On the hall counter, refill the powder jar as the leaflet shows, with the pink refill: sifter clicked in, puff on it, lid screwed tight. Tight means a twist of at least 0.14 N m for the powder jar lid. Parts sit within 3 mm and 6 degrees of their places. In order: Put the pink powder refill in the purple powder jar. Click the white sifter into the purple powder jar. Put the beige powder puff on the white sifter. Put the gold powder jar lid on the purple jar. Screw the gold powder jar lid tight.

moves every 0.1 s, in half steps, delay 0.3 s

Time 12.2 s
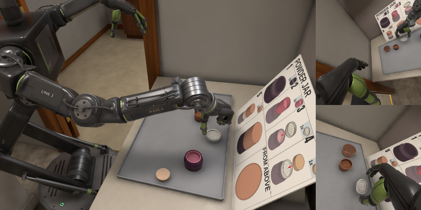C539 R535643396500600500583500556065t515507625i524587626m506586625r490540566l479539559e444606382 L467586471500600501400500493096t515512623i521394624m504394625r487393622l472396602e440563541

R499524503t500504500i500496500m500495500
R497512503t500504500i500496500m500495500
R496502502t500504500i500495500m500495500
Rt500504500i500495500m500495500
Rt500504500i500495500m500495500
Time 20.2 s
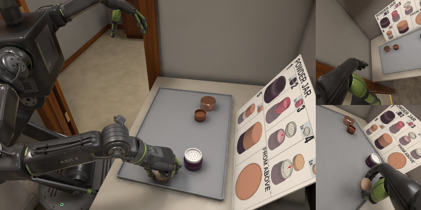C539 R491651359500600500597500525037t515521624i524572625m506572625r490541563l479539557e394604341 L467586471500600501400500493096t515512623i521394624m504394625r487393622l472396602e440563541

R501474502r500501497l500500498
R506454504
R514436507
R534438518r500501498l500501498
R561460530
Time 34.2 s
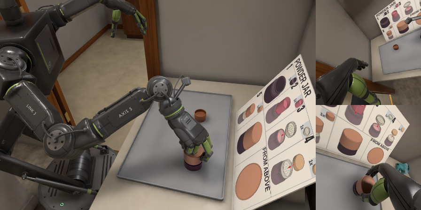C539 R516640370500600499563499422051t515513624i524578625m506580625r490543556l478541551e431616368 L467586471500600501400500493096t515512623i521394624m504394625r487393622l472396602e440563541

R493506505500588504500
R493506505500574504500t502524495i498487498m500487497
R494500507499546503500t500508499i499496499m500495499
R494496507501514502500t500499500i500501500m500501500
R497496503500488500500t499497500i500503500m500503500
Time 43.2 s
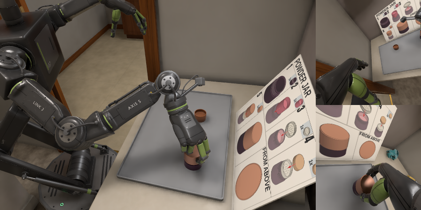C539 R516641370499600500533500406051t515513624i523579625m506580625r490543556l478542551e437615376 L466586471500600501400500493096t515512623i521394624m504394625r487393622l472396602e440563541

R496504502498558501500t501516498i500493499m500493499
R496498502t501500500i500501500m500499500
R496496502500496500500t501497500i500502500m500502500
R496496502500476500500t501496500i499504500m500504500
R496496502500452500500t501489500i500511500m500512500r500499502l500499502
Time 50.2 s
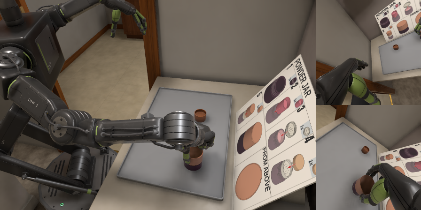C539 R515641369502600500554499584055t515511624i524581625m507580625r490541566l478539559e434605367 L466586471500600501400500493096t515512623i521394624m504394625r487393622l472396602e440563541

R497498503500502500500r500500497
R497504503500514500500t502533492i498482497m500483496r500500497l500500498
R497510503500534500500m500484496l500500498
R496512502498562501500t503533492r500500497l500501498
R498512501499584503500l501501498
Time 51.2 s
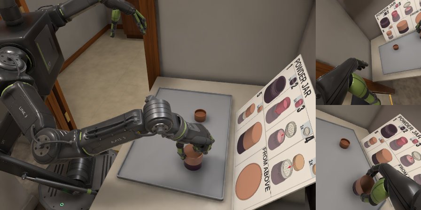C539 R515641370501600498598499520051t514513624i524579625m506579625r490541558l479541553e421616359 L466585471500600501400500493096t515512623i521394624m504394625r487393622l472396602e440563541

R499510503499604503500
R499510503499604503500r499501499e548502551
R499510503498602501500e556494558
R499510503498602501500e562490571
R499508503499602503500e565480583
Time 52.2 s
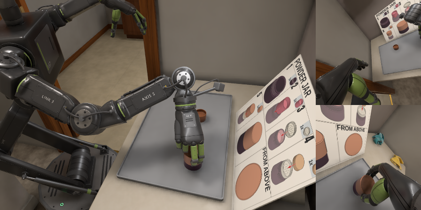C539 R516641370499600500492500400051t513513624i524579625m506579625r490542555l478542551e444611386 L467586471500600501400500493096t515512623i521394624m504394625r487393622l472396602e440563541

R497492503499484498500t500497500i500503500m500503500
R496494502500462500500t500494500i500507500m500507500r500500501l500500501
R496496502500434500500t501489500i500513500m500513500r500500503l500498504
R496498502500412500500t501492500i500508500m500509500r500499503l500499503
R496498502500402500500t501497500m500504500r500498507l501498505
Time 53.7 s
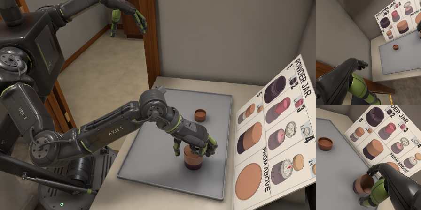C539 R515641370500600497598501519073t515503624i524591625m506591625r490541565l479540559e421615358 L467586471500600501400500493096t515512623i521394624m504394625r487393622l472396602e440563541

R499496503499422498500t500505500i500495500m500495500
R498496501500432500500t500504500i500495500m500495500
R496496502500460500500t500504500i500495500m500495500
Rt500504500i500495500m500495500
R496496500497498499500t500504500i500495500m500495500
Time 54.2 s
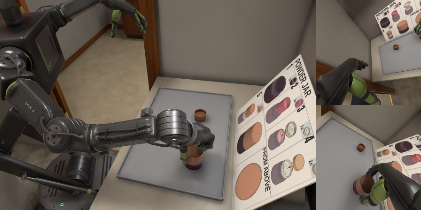C539 R515641369501600500557499582062t515508624i524585625m506585625r490541566l478539560e434606367 L467586471500600501400500493096t515512623i521394624m504394625r487393622l472396602e440563541

Rt500504500i500501500m500501500
Rt500501500i500499500m501500500
Rt501514499i499494500m500494499r500500499l501501499
R499500503500504500500t502526495i499486498m500486497r500500497l501500497
R499510503500518500500t503539489i498479496m499480494l501500497
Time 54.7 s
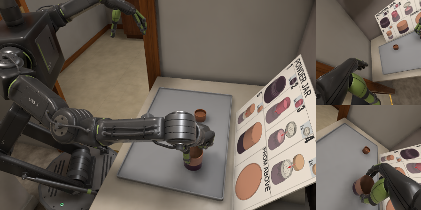C539 R515641369502600499552500585056t515512624i524582626m506582625r490541566l478539560e435605368 L466586471500600501400500493096t515512623i521394624m504394625r487393622l472396602e440563541

R496518502500536500500t503541488i498479496m499480494r500500497l501500497
R496520502500560500500t503543486i498477495m499479494r500500497l501501497
R498520501501580502500
R498520501501588502500r500500497l500500498
R498520501501590502500l500500498
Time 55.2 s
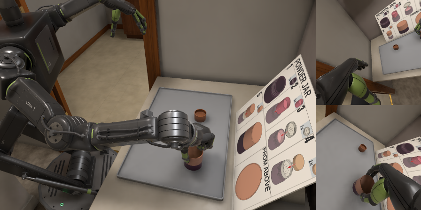C539 R515641369503600499573499569051t514514624i524579625m505579625r490540562l479539556e428611363 L466585471500600501400500493096t515512623i521394624m504394625r487393622l472396602e440563541

R498520501499590503500t505543487r500501497l500500498
R498520501499590503500
R498520501501588502500
R498520501501586502500r500501498l500501499
R498520501499574503500
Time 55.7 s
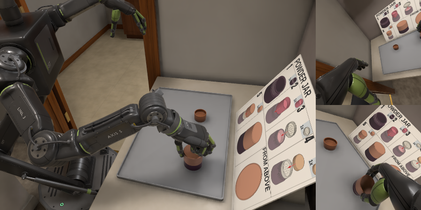C539 R515641370501600498600499493050t514514624i524579625m506579624r490541558l479540552e421617359 L466585471500600501400500493096t515512623i521394624m504394625r487393622l472396602e440563541

R498520501499560503500
R496520502499554503500r499502499l500501499
R496520502499554503500
R498520501499554503500
R498520501500552504500
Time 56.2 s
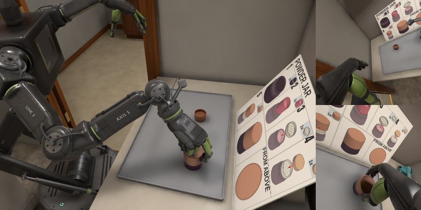C539 R516641370500600499575499434050t514514624i524579625m505579624r490542556l478541551e427619366 L466585471500600501400500493096t515512623i521394624m504394625r487393622l472396602e440563541

R496520500500552504500
R496520500499550503500
R496520500499538503500
R499498498500496500500
R497498499
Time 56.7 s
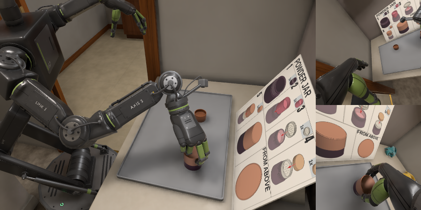C539 R516642370500600499537499407050t510514624i525578625m506580624r489543556l478542551e436617376 L466586471500600501400500493096t515512623i521394624m504394625r487393622l472396602e440563541

hold
Rt504543486
hold
Rt503537491i498481497m500482496
Rt501516498i499492499m500492499
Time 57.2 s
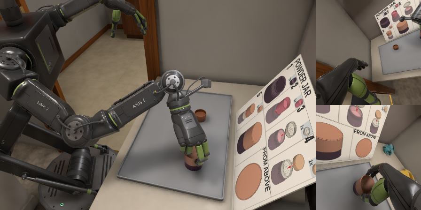C539 R516641370500600499539499408050t513514624i524579625m505579625r489543556l478542551e436618376 L467586471500600501400500493096t515512623i521394624m504394625r487393622l472396602e440563541

R496498502t501499500i500501500m500501500
R499498503500498500500t501497500i500503500m500502500
R499494503t500496500i500504500m500504500
R497482503500500500500t501486499i500514500m500514500r500498504l500499503
R497464503t502486500i500514500m500517500
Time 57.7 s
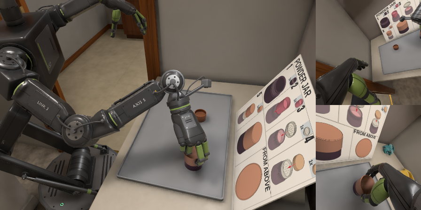C539 R516641370500600499539499408055t513511624i524581625m506581625r489543556l478542551e436618376 L467586471500600501400500493096t515512623i521394624m504394625r487393622l472396602e440563541

R494440502t502491500i499508500m501509500r500498507l501498506
R490422502t501499500m501501500r500500504l501500504
R480422500t500502500r500500504l500500503
R471432499m500498500l500500502
R468440501r500500502e491452465
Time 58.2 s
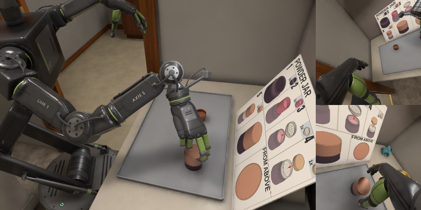C539 R516630370500600499539499408082t515498624i524594625m506595625r490541562l478540556e438613376 L467586471500600501400500493096t515512623i521394624m504394625r487393622l472396602e440563541

R470452500e479434446
R471466498r500500501l501500501e477442453
R483482501r500499501e488468477
hold
R499498503r500499501l500499501
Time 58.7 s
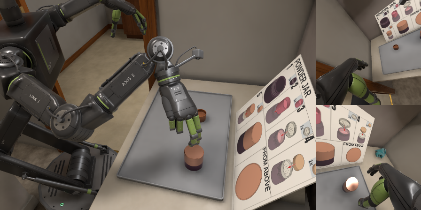C539 R508616370500600498539499408079t515499624i524594625m506594625r490541565l478540558e434600366 L466586471500600501400500493096t515512623i521394624m504394625r487393622l472396602e440563541

hold
hold
hold
hold
hold
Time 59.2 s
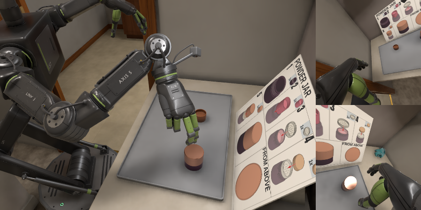C539 R508615370499600499539499408079t515499624i524594625m506594625r490540566l478539560e434599365 L467586471500600501400500493096t515512623i521394624m504394625r487393622l472396602e440563541

hold
hold
hold
hold
hold
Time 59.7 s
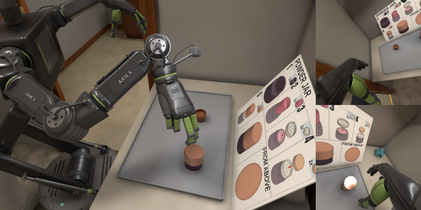C539 R508615370499600499539499408079t515499624i524594625m506594625r490540566l478539560e434599365 L467586471500600501400500493096t515512623i521394624m504394625r487393622l472396602e440563541

hold
hold
hold
hold
hold
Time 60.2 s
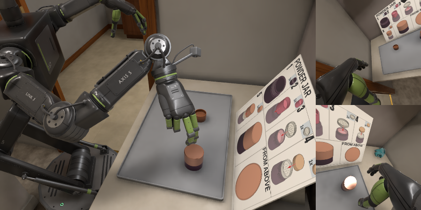C539 R508615370499600499539499408079t515499624i524594625m506594625r490540566l478539560e434599365 L467586471500600501400500493096t515512623i521394624m504394625r487393622l472396602e440563541

done
